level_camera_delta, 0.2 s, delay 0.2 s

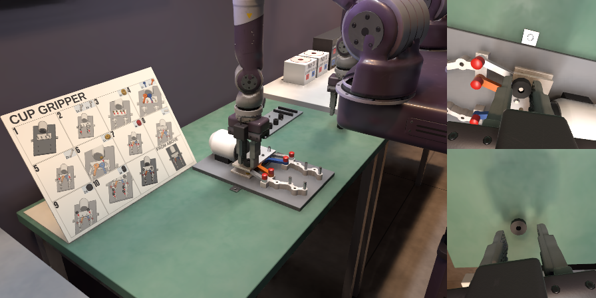R 376 511 1200, 0 100 1, -88 0 48, 43. L 53 509 893, 0 100 0, -82 0 58, 27. Base. Camera 571, -1 47 88, 100 2 0

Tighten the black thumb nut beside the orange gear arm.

R500500500 L500499500500603499473 B500500500
